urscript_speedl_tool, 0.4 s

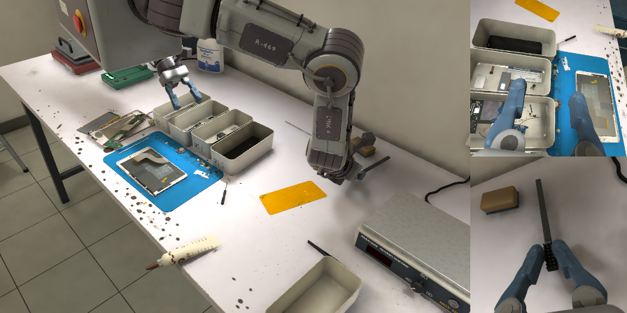R 303 620 723, 62 65 45, 59 0 -81, 10. L -130 517 899, 48 64 -60, -78 0 -62, 53. Base. Camera 658, 0 62 79, 100 0 0

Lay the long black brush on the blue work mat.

speedl(in_tool([0.123, -0.003, -0.103, 0.00, 0.00, 0.00]), a=5) # right
rq_move(231) # right
speedl(in_tool([0.000, 0.000, 0.000, 0.00, 0.00, 0.00]), a=5) # left
rq_move(68) # left
set_base([0.000, 0.000, 0.000])
